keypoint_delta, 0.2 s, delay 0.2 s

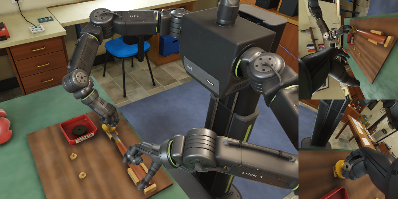R -143 660 690, 0 100 0, 96 0 -27, 22, tips 12 22 104, 20 57 105, 5 57 105, -9 34 55, -18 33 49. L -30 540 385, -62 73 -29, 43 0 -90, 70, tips 13 2 105, 20 -80 105, 5 -80 105, -8 -34 56, -18 -33 50. Base. Camera 723, 1 62 78, 100 -1 0

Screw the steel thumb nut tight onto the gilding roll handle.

R500500501529501512470501489t502512497i499492498m500495498r500500496l502500497 L500500501500500499500500499t500499500i500500500m500500500r500500500l500500500 B500500500
